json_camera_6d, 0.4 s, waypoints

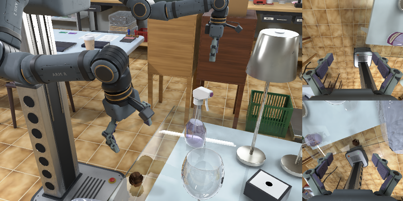R -50 97 703, 16 76 63, -70 54 -47, 106. L 272 -190 1144, 0 88 48, -30 46 -84, 106. Camera 636, 0 -88 -48
{"right": {"position": [-0.050, 0.097, 0.703], "rotation": [0.696, 0.362, -0.620, -0.699, 0.538, -0.471], "gripper": 0.106}, "left": {"position": [0.272, -0.190, 1.144], "rotation": [0.954, 0.146, -0.263, -0.301, 0.455, -0.838], "gripper": 0.106}}

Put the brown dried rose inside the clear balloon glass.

{"right": {"position": [-0.047, 0.158, 0.776], "rotation": [0.824, 0.274, -0.496, -0.567, 0.392, -0.724], "gripper": 0.106}, "left": {"position": [0.272, -0.190, 1.144], "rotation": [0.954, 0.146, -0.263, -0.301, 0.454, -0.839], "gripper": 0.106}}
